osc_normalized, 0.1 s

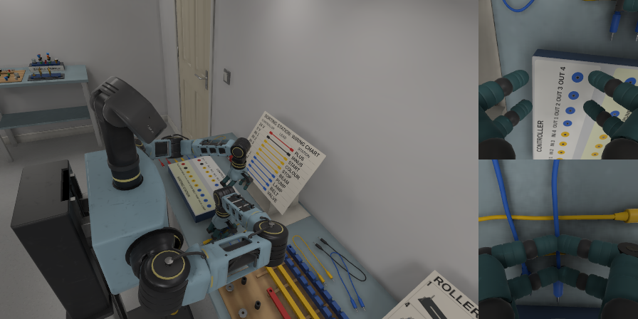R 360 71 0, 0 0 -100, -100 -9 0, 0, tips 19 -6 108, 19 5 108, -19 6 107, -19 -6 108. L 479 190 110, 0 0 -100, -99 -12 0, 57, tips 19 37 119, 19 -36 119, -19 -37 119, -19 36 119. Base. Camera 38 -508 862, 44 69 -58, 88 -48 9

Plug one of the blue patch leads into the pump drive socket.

[0.002, -0.004, 0.031, 0.000, 0.000, 0.000, 1.00, 0.000, 0.000, 0.000, 0.000, 0.000, 0.000, 0.000, 0.000, 0.000, 0.000, 0.000, 0.000, 0.000, 0.000, 0.000, 0.000, 0.000, 0.000, -0.02, 0.000, 0.000, 0.000, 0.000, 0.000, 0.000, 0.000, 0.000, 0.000, 0.000, 0.000, 0.000, 0.000, 0.000, 0.000]
